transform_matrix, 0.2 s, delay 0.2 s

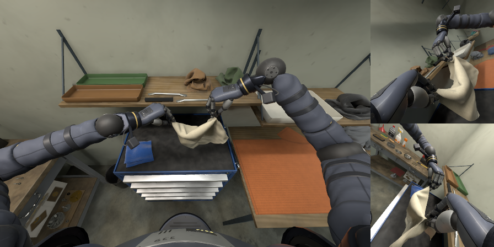R 481 -113 1303, 1 15 -99, 12 98 15, 0, tips 13 38 126, 21 50 125, 4 50 126, -13 46 122, -28 49 110. L 477 60 1268, 31 -50 -81, -53 61 -59, 0, tips 17 -41 125, 23 -54 126, 4 -44 125, -12 -47 122, -28 -49 109. Base. Head 0 49. Camera 128 0 1650, 66 0 -75, 0 -100 0
right matrix: -0.993 0.119 0.015 0.481 0.119 0.981 0.151 -0.113 0.003 0.151 -0.988 1.303; gripper: 0.000; thumb: 0.013 0.038 0.126; index: 0.021 0.050 0.125; middle: 0.004 0.050 0.126; ring: -0.013 0.046 0.122; little: -0.028 0.049 0.110
left matrix: -0.786 -0.532 0.314 0.477 -0.614 0.611 -0.500 0.060 0.074 -0.586 -0.807 1.268; gripper: 0.000; thumb: 0.017 -0.041 0.125; index: 0.023 -0.054 0.126; middle: 0.004 -0.044 0.125; ring: -0.012 -0.047 0.122; little: -0.028 -0.049 0.109
base: 0.000 0.000 0.000
head: 0.001 0.849

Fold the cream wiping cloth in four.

right matrix: -0.993 0.119 0.015 0.482 0.120 0.981 0.151 -0.114 0.004 0.151 -0.988 1.302; thumb: 0.018 0.065 0.115; index: 0.020 0.037 0.120; middle: 0.005 0.043 0.123; little: -0.028 0.050 0.110
left matrix: -0.713 -0.635 0.298 0.479 -0.700 0.621 -0.352 0.060 0.039 -0.460 -0.887 1.302; thumb: 0.018 -0.066 0.115; index: 0.020 -0.039 0.120; middle: 0.005 -0.040 0.122; little: -0.027 -0.049 0.109
head: 0.001 0.848
